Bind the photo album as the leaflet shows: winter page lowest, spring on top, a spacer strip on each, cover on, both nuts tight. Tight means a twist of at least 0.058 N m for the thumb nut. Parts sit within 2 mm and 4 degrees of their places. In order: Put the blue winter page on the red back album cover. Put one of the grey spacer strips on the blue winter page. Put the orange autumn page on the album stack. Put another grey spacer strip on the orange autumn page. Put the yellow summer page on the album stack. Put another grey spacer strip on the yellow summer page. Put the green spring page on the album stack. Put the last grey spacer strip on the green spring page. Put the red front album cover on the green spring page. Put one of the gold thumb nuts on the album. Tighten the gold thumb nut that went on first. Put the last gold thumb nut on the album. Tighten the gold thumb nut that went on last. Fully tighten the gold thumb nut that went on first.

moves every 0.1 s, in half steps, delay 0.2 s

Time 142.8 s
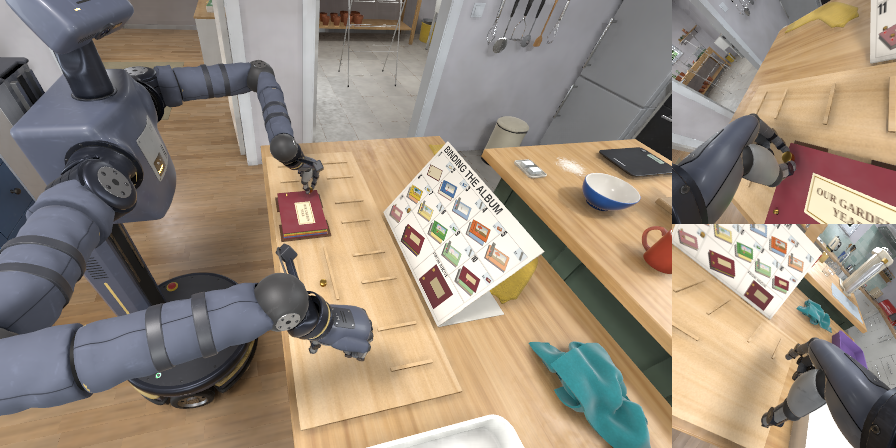C545 R512643313500600500598500522062t515494625i515599625m507544574r490541566l478539560e414591277 L490668454500600500446500416004t516467625i515440626m506456567r490458559l479459553e447602506

L498508501
L500508500
L502506499
L502504499
L500502500
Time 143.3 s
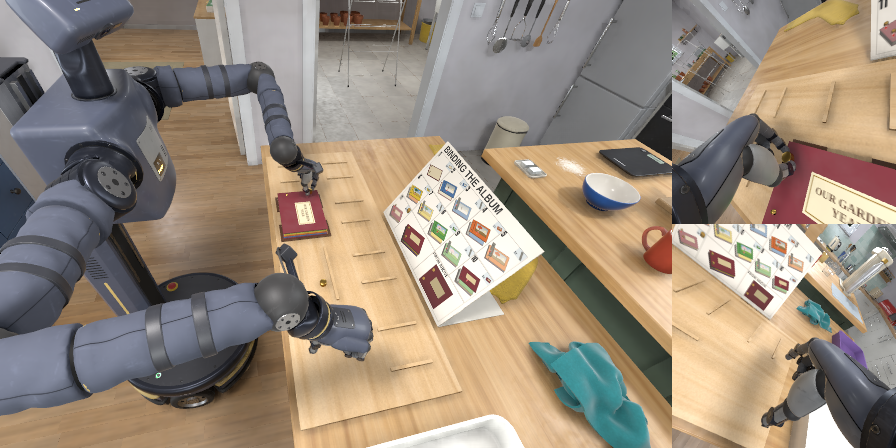C545 R512643313500600500598500522062t515494625i515599625m507544574r490541566l478539560e414591277 L490670455500600500446500416004t516467625i515440626m506456567r490458559l479459553e447603506

L500500500
hold
Lt500493498
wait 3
L500498500
L502494499
hold
hold
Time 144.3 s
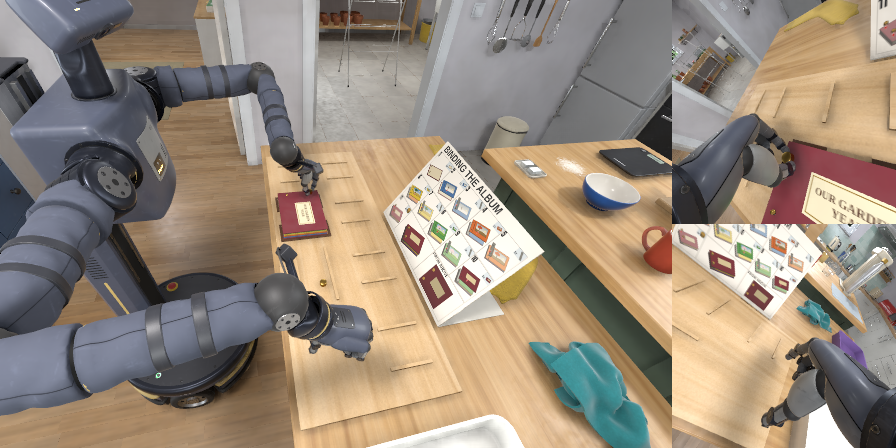C545 R512643313500600500598500522062t515494625i515599625m507544574r490541566l478539560e414591277 L491670455500600500446500416004t515468625i515440626m506456567r490458559l479459553e447603506

hold
L498500501500504500500
L498502501500510500500
L498504501500520500500
L498502501500534500500
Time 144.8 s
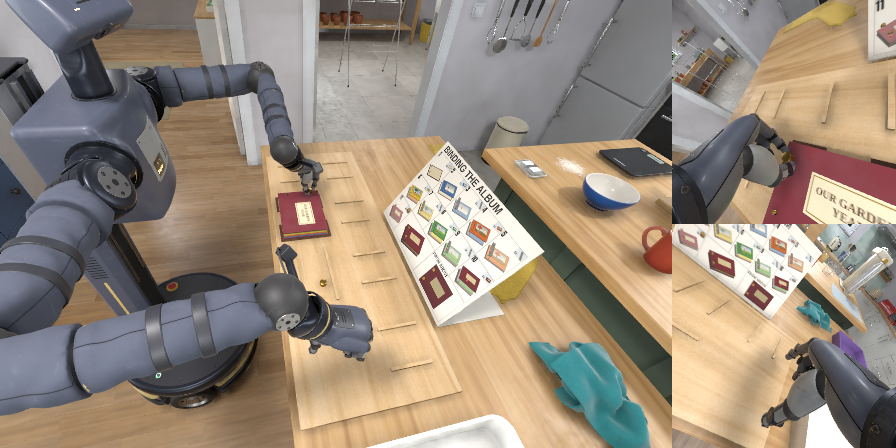C545 R512643312500600500598500522062t515494625i515599625m507544574r490541566l478539560e414591277 L491670454500600500444500417004t515467624i515440626m506456567r490458559l479459553e447603506

L498500501500550500500
L498500499500564500500e473484545
L498500499500570500500
L498500501500570500500e463484549
L496500501500570500500
